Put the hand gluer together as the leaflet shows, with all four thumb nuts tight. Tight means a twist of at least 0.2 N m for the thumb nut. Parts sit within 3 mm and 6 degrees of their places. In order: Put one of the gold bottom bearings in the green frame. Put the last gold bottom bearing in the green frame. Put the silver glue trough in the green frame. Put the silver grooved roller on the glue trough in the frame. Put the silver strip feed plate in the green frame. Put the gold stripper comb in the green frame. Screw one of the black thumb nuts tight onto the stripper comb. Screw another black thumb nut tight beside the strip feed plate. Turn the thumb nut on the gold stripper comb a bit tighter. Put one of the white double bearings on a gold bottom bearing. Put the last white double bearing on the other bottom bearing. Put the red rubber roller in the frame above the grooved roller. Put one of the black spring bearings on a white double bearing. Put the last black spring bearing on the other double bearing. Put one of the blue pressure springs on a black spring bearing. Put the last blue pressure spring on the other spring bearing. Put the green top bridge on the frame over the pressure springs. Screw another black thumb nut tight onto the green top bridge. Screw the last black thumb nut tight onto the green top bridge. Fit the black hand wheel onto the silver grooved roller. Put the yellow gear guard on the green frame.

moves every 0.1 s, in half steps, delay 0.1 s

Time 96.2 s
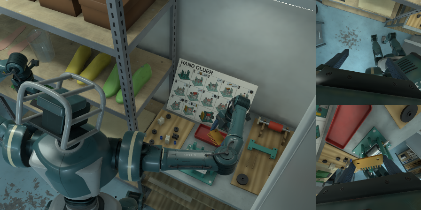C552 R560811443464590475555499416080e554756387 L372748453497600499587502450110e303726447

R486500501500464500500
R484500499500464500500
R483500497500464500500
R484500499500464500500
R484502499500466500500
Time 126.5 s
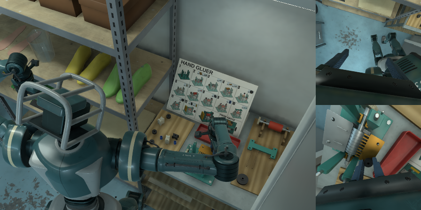C552 R560833445504600503490497599025e552745375 L372748453497600499587502450110e303726447

R500500500500580500500
R500500500502580499500
R500500500502578499500
R500500500500578500500
R500500500501580502500
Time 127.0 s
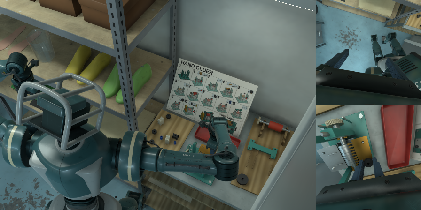C552 R562833443506600500560497580025e552745375 L372748453497600499587502450110e303726447

R500500500501564502500
R500500500500532500500
hold
R500500500500502500500
hold
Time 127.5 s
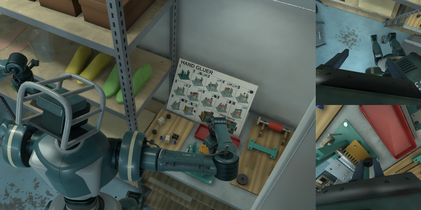C552 R562833442505600499581497559025e552744375 L372748453497600499587502450110e303726447

hold
R500500500500500500514
hold
hold
hold
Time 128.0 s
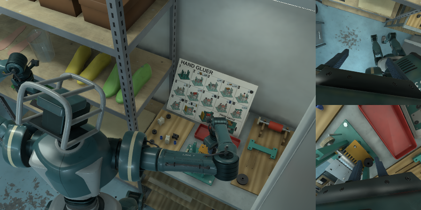C552 R562833442505600499581497558039e552744375 L372748453497600499587502450110e303726447

hold
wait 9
R500500500500488500500
R500500500500464500500
R500500500500446500500
R500500500500440500500
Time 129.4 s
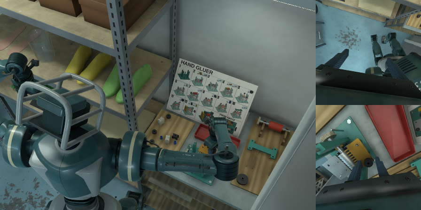C552 R562833443505600500565497576039e552744375 L372748453497600499587502450110e303726447

R500500500500438500500
R500500500500438500500
R500500500500438500500
R500500500500438500500
R500500500500438500500
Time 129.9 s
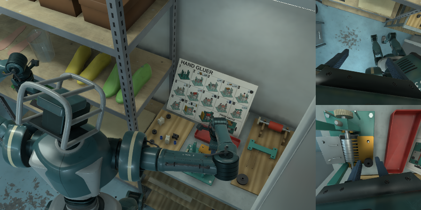C552 R561833444505600503513497599039e552744375 L372748453497600499587502450110e303726447

R500500500500438500500
R501500502499440498500
R501500502499440498500
R500500500500438500500
R499500498500438500500
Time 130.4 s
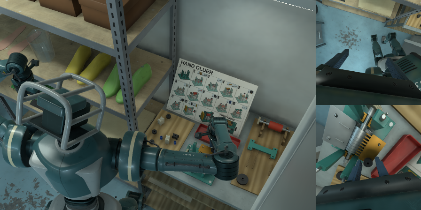C552 R559833445503600504456497590039e552744376 L372748453497600499587502450110e303726447

R502500499500438500500
R500500500500438500500
R500500500500440500500
R500500500500438500500
R500500500500438500500
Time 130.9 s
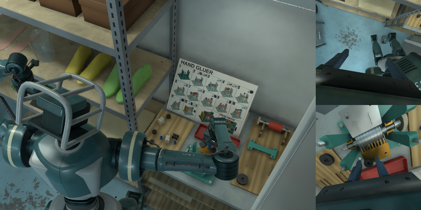C552 R557833445500600505414497551039e552743375 L372748453497600499587502450110e303726447

R500500500500440500500
R498500501500440500500
R498500501500438500500
R499500498500438500500
R500500500500438500500
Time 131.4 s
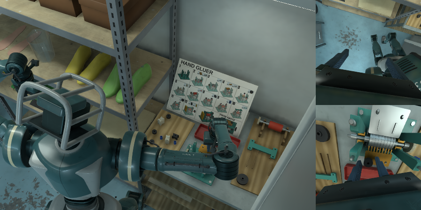C552 R555833443497600505400498495039e551743375 L372748453497600499587502450110e303726447

R500500500499438498500
R500500500499440498500
R500500500498440501500
R500500500498450501500
R500500500500474500500
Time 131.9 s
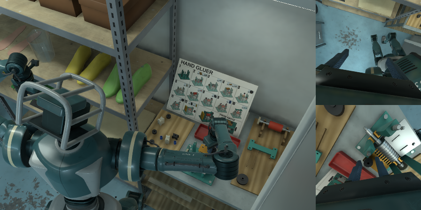C552 R555833441496600502417497444039e552743376 L372748453497600499587502450110e303726447

hold
hold
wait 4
R500500500500500500496
hold
R500500500500500500496
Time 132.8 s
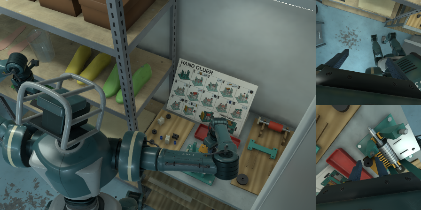C552 R555833441496600502419498442035e551743376 L372748453497600499587502450110e303726447

hold
R500500500500500500496
hold
R500500500500500500496
hold
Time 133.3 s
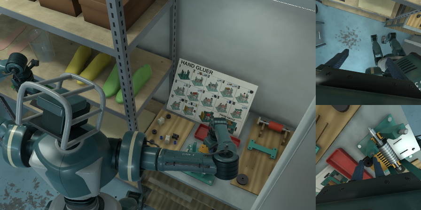C552 R555833441496600502419498442026e551743376 L372748453497600499587502450110e303726447

hold
hold
R500500500500500500496
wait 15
R500500500500514500500
R500502500500546500500
R500502500500570500500
R500502500500578500500
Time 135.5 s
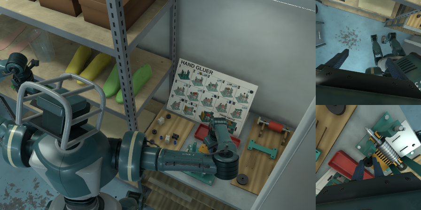C552 R555833442496600503408498462025e552743376 L372748453497600499587502450110e303726447

R500500500500578500500
R500500500500580500500
R500500500500580500500
R500500500500580500500
R500500500502580499500
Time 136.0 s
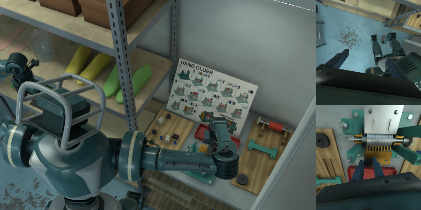C552 R556833444499600504406498534025e552743376 L372748453497600499587502450110e303726447

R500500500502580499500
R500500500500578500500
R500500500501578502500
R500500500501578502500
R500500500500580500500
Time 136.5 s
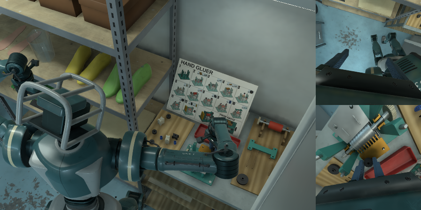C552 R559833445503600505454497589025e552742376 L372748453497600499587502450110e303726447

R500500500500580500500
R500500500500578500500
R500500500500580500500
R500500500500580500500
R500500500500578500500
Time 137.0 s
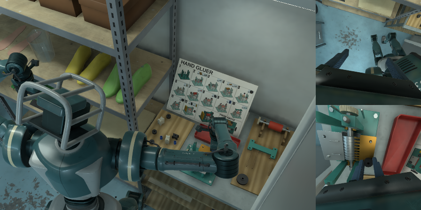C552 R561833444505600502527497596025e552742377 L372748453497600499587502450110e303726447

R500500500502578499500
R500500500502580499500
R500500500500564500500
R500500500500534500500
hold
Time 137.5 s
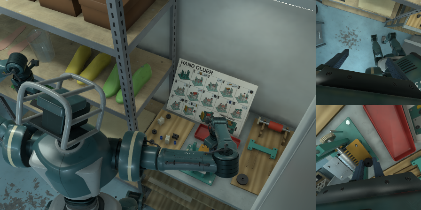C552 R562833442505600498580497560025e552742377 L372748453497600499587502450110e303726447

hold
R500500500500500500514
hold
hold
hold
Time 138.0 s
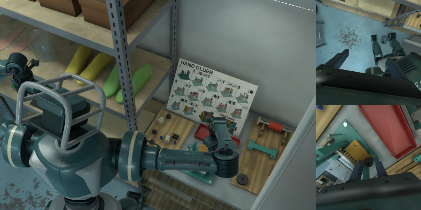C552 R562833442505600498581497558039e552742377 L372748453497600499587502450110e303726447

hold
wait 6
R500500500500488500500
R500500500500464500500
R500500500500446500500
R500500500500438500500
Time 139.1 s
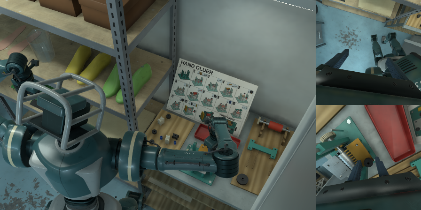C552 R562833443506600500565497576039e552742377 L372748453497600499587502450110e303726447

R500500500500438500500
R500500500500440500500
R500500500500440500500
R500500500500438500500
R500500500499438498500
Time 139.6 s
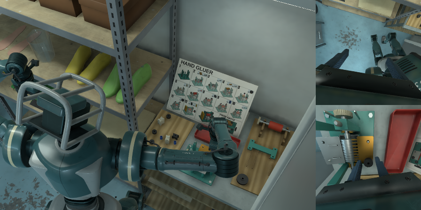C552 R561833444505600503513497599039e551742377 L372748453497600499587502450110e303726447

R500500500499440498500
R500500500500438500500
R503500500500438500500
R500500500500438500500
R500500500500438500500
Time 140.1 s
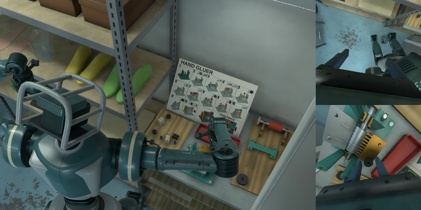C552 R559833445503600505456497590039e551741377 L372748453497600499587502450110e303726447

R500500500500440500500
R500500500500440500500
R500500500500438500500
R500500500500438500500
R500500500500438500500
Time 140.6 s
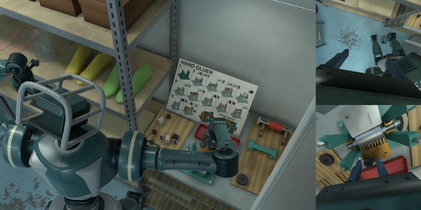C552 R557833445500600506414497551039e551741377 L372748453497600499587502450110e303726447

R500500500500438500500
R500500500499440498500
R500500500499440498500
R498500501498438501500
R500500500498438501500
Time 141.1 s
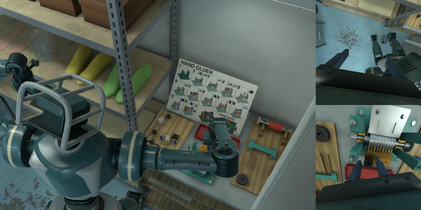C552 R556833443498600504400498495039e551741377 L372748453497600499587502450110e303726447

R500500500500440500500
R499500498500438500500
R499500498500438500500
R500500500500450500500
R500500500500476500500
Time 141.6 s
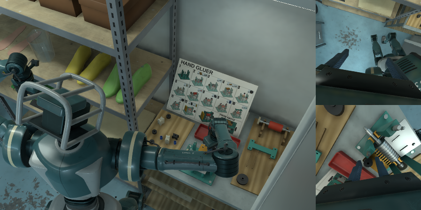C552 R555833441496600502417498444039e551741377 L372748453497600499587502450110e303726447

R500500500500494500500
hold
R501500502
hold
hold
hold
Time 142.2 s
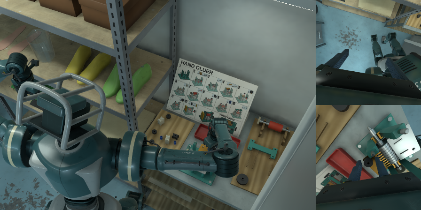C552 R555833441496600502419498442039e551741377 L372748453497600499587502450110e303726447

R500500500500500500496
hold
hold
R500500500500500500496
hold
R500500500500500500496
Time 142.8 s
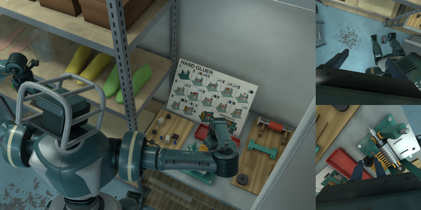C552 R555833441496600502419498442031e551741377 L372748453497600499587502450110e303726447

hold
R500500500500500500496
hold
hold
R500500500500500500496
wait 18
R500500500500514500500
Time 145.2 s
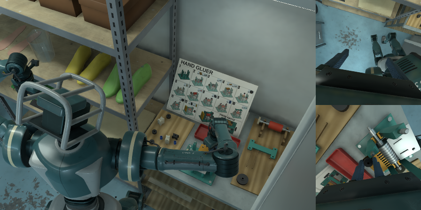C552 R555833441496600502419498442025e551741377 L372748453497600499587502450110e303726447

R500500500500546500500
R502500499500570500500
R502500499500580500500
R502500499500580500500
R500500500500578500500
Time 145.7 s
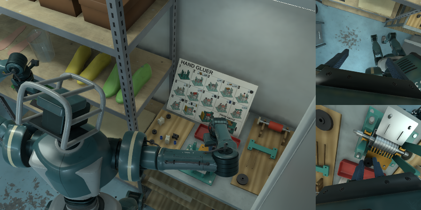C552 R556834443497600504400497498025e551741377 L372748453497600499587502450110e303726447

R500500500502578499500
R500500500502580499500
R502500499500580500500
R500500500500578500500
R500500500500580500500
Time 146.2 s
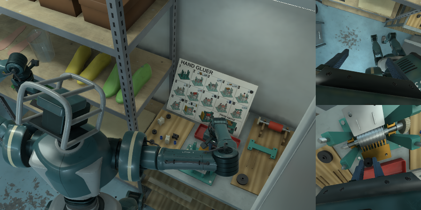C552 R558834445502600505430498571025e551740377 L372748453497600499587502450110e303726447

R500500500500580500500
R500500500500580500500
R500500500500580500500
R500500500501580502500
R500500500503580500500
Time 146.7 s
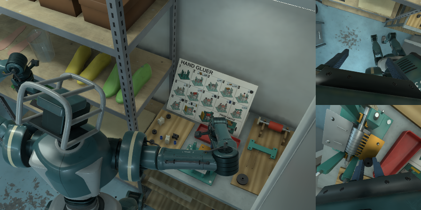C552 R560834445504600503491497600025e551740378 L372748453497600499587502450110e303726447

R500500500502578499500
R500500500500578500500
R500500500500578500500
R500500500500580500500
R500500500500580500500
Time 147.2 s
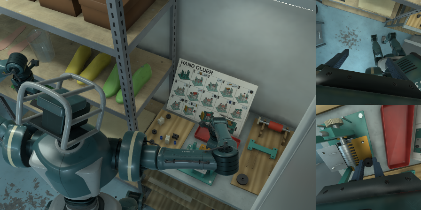C552 R562834443506600500560497580025e551740378 L372748453497600499587502450110e303726447

R500500500500564500500
R500500500500534500500
hold
hold
R500500500500500500514
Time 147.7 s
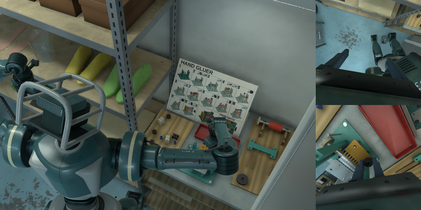C552 R562834442505600498581497558025e551740378 L372748453497600499587502450110e303726447

hold
hold
hold
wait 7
R500500500500488500500
R500500500500464500500
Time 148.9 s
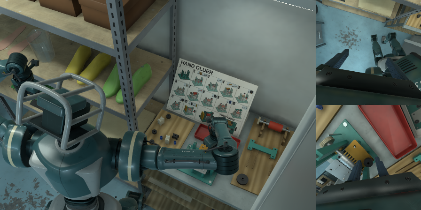C552 R562834442505600498581497559039e551740378 L372748453497600499587502450110e303726447

R500500500500446500500
R500500500500440500500
R500500500500438500500
R500500500500438500500
R500500500500438500500
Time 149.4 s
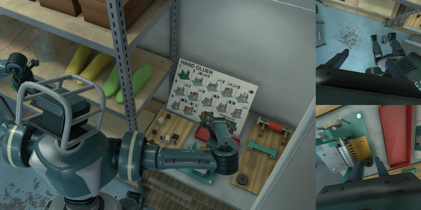C552 R562834444506600501541497591039e551740378 L372748453497600499587502450110e303726447

R500500500500440500500
R500500500499440498500
R500500500499438498500
R500500500500438500500
R500500500500440500500
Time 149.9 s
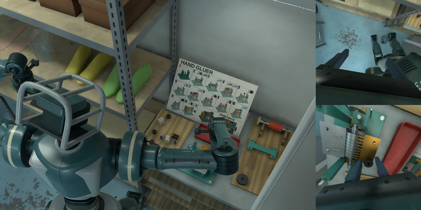C552 R560834445505600504478497598039e551739378 L372748453497600499587502450110e303726447

R500500500500440500500
R500500500500438500500
R501500502500438500500
R501500502500438500500
R500500500500438500500
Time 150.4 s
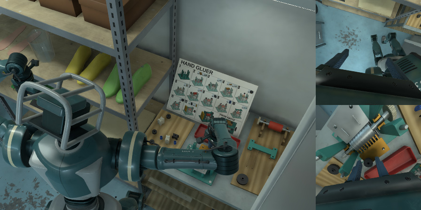C552 R558833445502600506433497574039e551739378 L372748453497600499587502450110e303726447

R499500498500438500500
R500500500500440500500
R500500500500438500500
R500500500500438500500
R500500500499438498500
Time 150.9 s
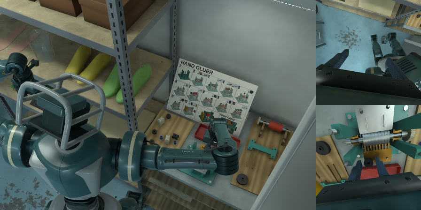C552 R556834444499600506403498524039e551739378 L372748453497600499587502450110e303726447

R501500502499440498500
R498500501498440501500
R498500501500440500500
R498500501500438500500
R500500500500438500500
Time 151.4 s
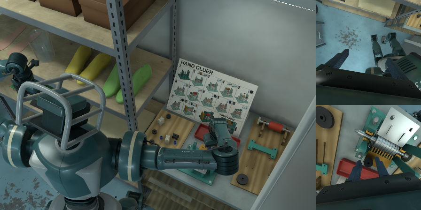C552 R555834442497600504405498468039e551739378 L372748453497600499587502450110e303726447

R500500500500450500500
R500500500500476500500
hold
R500500500
hold
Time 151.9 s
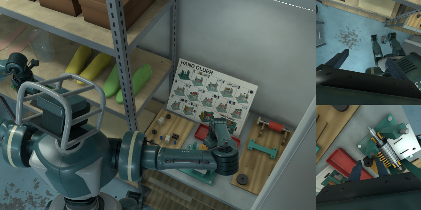C552 R555834441496600503418498442039e551739378 L372748453497600499587502450110e303726447

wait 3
R500500500500500500496
hold
hold
R500500500500500500496
hold
R500500500500500500496
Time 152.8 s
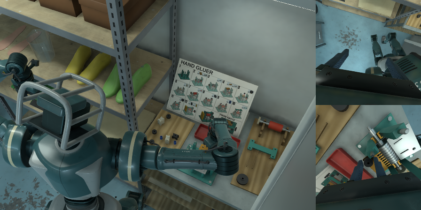C552 R555834441496600503418498442031e551739378 L372748453497600499587502450110e303726447

hold
R500500500500500500496
hold
hold
R500500500500500500496
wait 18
R500500500500514500500
